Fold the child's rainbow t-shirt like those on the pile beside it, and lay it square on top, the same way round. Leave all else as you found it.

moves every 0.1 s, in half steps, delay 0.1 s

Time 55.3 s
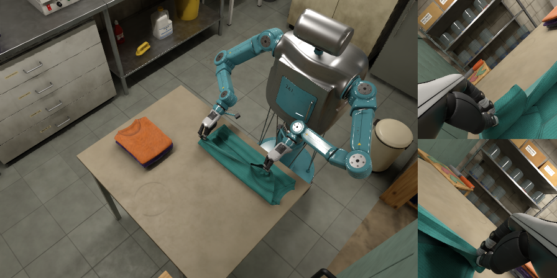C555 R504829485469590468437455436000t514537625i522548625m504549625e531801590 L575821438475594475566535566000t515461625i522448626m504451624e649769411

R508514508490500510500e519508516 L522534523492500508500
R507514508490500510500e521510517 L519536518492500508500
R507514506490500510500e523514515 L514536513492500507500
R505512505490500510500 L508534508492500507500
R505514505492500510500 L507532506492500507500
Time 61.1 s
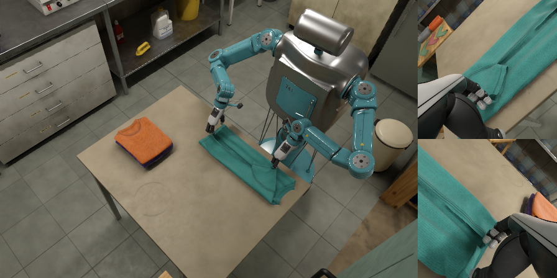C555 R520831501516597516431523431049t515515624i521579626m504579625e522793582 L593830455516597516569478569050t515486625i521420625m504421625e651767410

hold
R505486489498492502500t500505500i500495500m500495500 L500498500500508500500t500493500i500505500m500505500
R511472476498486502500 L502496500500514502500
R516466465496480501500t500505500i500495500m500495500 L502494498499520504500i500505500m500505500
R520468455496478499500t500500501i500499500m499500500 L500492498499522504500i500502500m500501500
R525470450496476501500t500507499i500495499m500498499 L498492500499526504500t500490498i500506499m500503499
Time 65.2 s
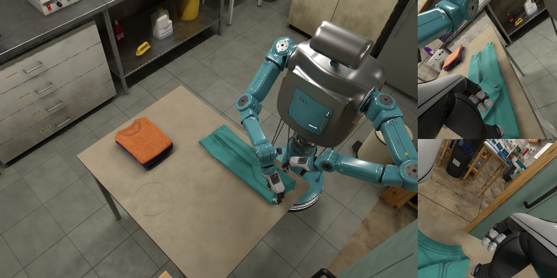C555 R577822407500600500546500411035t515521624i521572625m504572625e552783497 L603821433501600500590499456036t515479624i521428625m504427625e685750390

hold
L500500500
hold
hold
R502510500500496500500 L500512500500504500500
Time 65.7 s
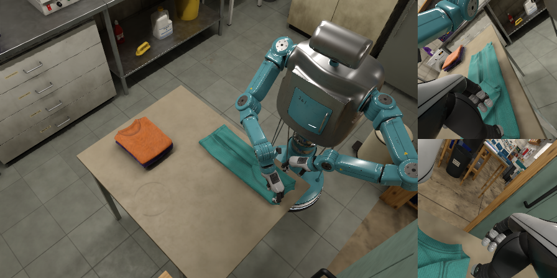C555 R577822407500600500546500411035t515521624i521572625m504572625e552783497 L603822433500600500590499456036t515479624i521428625m504427625e685750390

R501522504500492500500e498500502 L500522500500508500500
R503532507500488500500e493496503 L500532498500512500500
R501536506500488500500e491494502 L500536498500514500500
R503538507500486500500e496496501 L500538498500514500500
R503538505500486500500e502502498 L500538500500514500500
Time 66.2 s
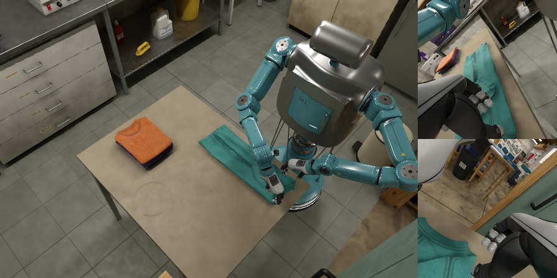C555 R578829408500600500553500415035t515521624i521572625m504572625e551782497 L604829433501600500585499448036t515479624i521428625m504427625e682752390

R503534505500488500500e504504499 L502534498500512500500
R503528505500490500500e504502499 L502530498500510500500
R502516502 L500516498500506502500
hold
hold
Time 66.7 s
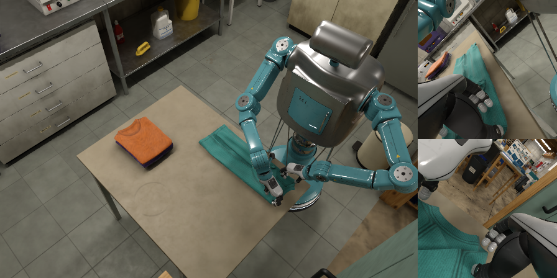C555 R578835409500600500560500420035t515521624i521572625m504572625e552783497 L604835432500600500580500440036t515479624i521428625m504427625e680755390

hold
hold
R500502500 L500504500
R500506500 L500506500
R500508500 L500508500
R500508500 L500508500
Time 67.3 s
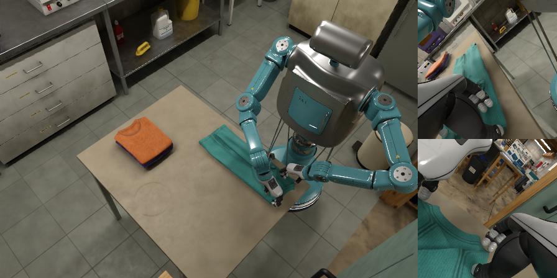C555 R578836409500600500560500420035t515521624i521572625m504572625e553783497 L604837432500600500580500441036t515479624i521428625m504427625e680755390

R500508500 L500508500
R500508500 L500506500
R500508500 L500506500
R500508500 L500508500
R500508500 L500508500
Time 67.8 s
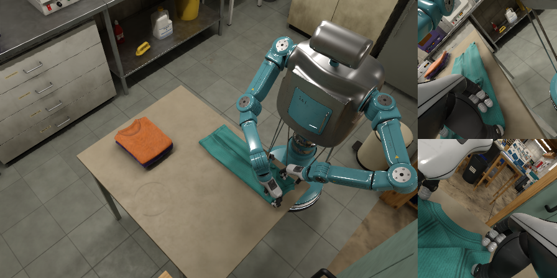C555 R578838409500600500560500420035t515521624i521572625m504572625e553784496 L604838432500600500580500441036t515479624i521428625m504427625e679756390

R500508500 L500508500
R500510500 L500508500500500498500
L500508500
Rt501500500 Li501499501
hold
Rt501501500
L502508498
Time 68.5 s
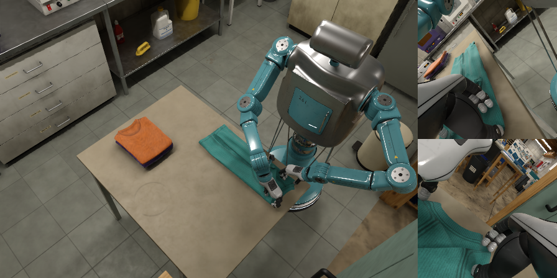C555 R578839409499600500560501420036t515521624i521572625m504572625e554784496 L603839433499600500580501441035t515479624i521429626m504429625e679757390

Li500498501m499498501
Li500497501
hold
Lm500498501
Rt501501500
Rt501505500i500496500m500495500 L502508498t500495500i500506500m500504501
Rt500505500 Lm500504500
Ri500496500m500495500 Lt500495500i500507500m500505500
Rt500505500i500496500m500495500 L503508497t500495500i500507500m500505500
R500508500t500501500i500496500m500495500 Lt500496500i500507499m500505500
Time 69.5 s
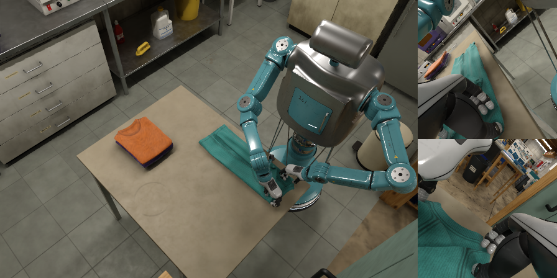C555 R578839409499600500560501420029t515523625i521567625m504566625e554784496 L603839433499600500580501440024t515473624i521434626m504433625e679757390

Ri500496500m500495500 Lt500496500i500508499m500505500
Ri500496500m500495500 Lt500496500i500508499m500505500
Ri500496500m500495500 Lt500496500m500505500
Ri500495500m500495500 Lt500495500i500506500m500505500
Ri500495500m500494500 Lt500495500i500506500m500505500
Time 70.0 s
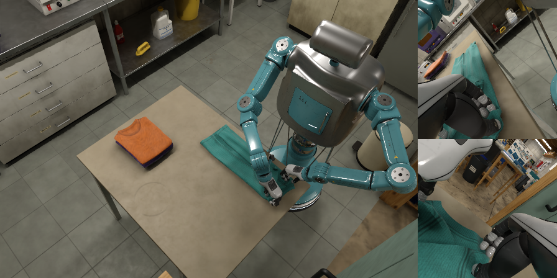C555 R578839409499600500560500420023t515522625i521561625m504559626e554784496 L603839433499600500580500440011t515468625i521442626m504441625e679757390

Ri500495500m500494500 Lt500494500i500506500m500505500
Ri500495500m500494500 Lt500494500i500508499m500505500
Ri500494500m500494499 Lt500493500i500502499m500505500
Ri500494500m500493499 Lt500492499m500506500
Ri500494500 Lt500494499i500503499m500502500
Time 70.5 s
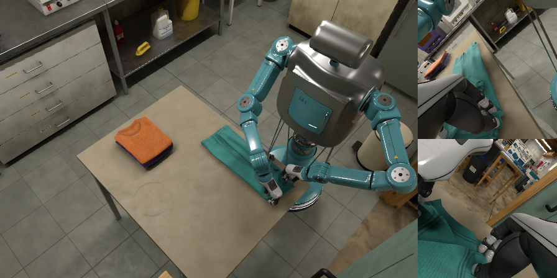C555 R578839409499600500560500420015t515522625i521554626m504550626e554784496 L603839433500600500580500440004t515464626i521445626m504445626e679756390

Ri500493499m500496500 L505510497500500498500t502484494i499514496m501505497
Rt501509499i499495498m500498499 Lt503473489i498521492m501509495
Rt502522495i498488495m501494497 L504508499t505465483i497526488m501512494
Rt503533490i498483492m501490495
R498508500t503533488i498484492m501489495
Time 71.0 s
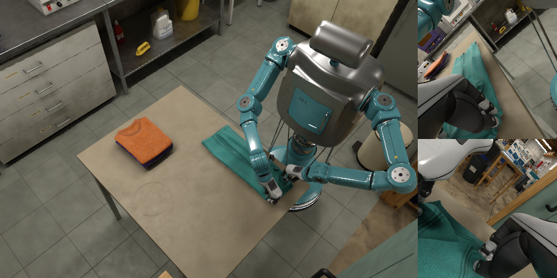C555 R578839409499600500560500420001t515528624i520543623m505546625e554784496 L603839433500600500580500440000t515463625i522448626m504447625e679757390

Rm500490495
Rt503532487i498484491
Rt503533487m500491494
hold
hold
hold
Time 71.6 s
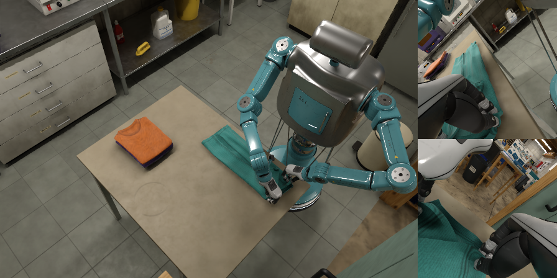C555 R578839409499600500560500420000t515530624i521545624m504545625e554784496 L604839433500600500580500440000t515462625i522448626m504447625e679756390

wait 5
R498502500500498498500 L502500498
R498496500e492492500 L502494498
R496484501e481484502 L498482500
R495472505t503532487e478482506 L495470503
R494464507 L495462505500502500500
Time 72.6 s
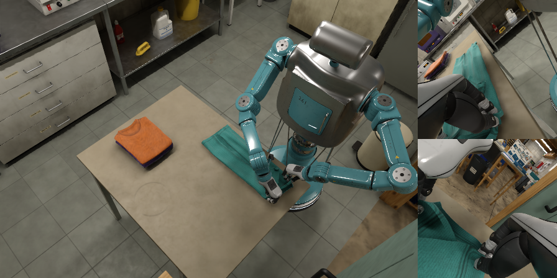C555 R578836409500600500561500421000t515531624i521545624m504545625e551781496 L603835433500600500580500440000t515462625i522448626m504448625e679755390

R492458507500496500500 L492458507500504500500
R488454510500494500500 L489454512500506500500
R487448512 L484450515
R484448517500496500500 L480448518500504500500
R481448520500494500500 L479448522500506498500
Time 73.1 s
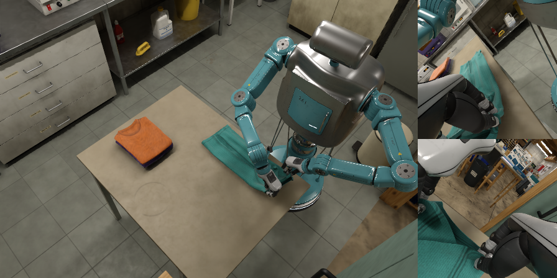C555 R575823412500600500564500423000t515531624i521545624m504545625e545777499 L600823436500600500578500437000t515462625i522448626m504448625e678749389

R475450521500494498500 L476450524500506498500
R473454523 L476452525500504500500e469470501
R472458527500496500500 L474456527500504500500
R474462527500494500500 L474462527500506500500
R474468525502494500500 L474468525
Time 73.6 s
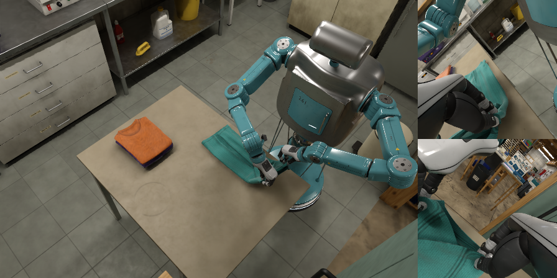C555 R568811419500600499567499426000t515531624i521545624m504545625e538773504 L594811443501600500575499434000t515462625i522448626m504448625e669743390

R476474524502496500500 L477474520502504500500
R482482519 L484482515
R487488512500498500500 L489490512
R495494505 L494496507
hold
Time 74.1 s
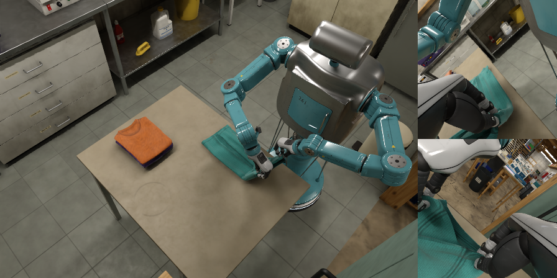C555 R564807423500600500569500427000t515531624i521545624m504545625e535771507 L590806446501600500574500432000t515462625i522448626m504448625e664741391

hold
hold
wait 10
B500494500
B500483500
L497500503498500500500 B500469500
